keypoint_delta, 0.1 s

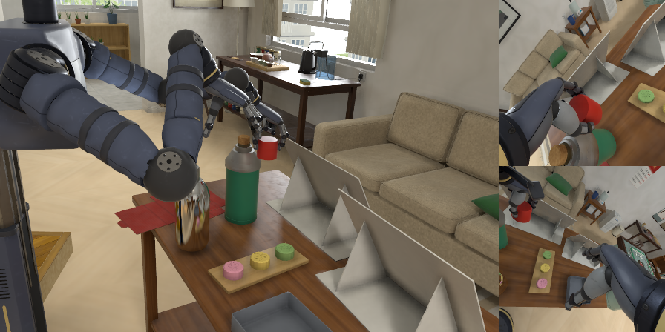R -28 321 988, 0 100 0, 98 0 20, 96, tips 15 -12 123, 21 106 124, 4 106 125, -13 107 122, -28 104 102. L 80 449 1265, 0 100 0, -98 0 -18, 54, tips 16 -10 124, 24 -77 125, 6 -79 125, -10 -42 56, -22 -42 51. Camera 749, 2 38 93, 100 -5 0

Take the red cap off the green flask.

R500500500500500500500500500 L509552487517501503487500502t501470494i498514497m500516496r500500500l501501501
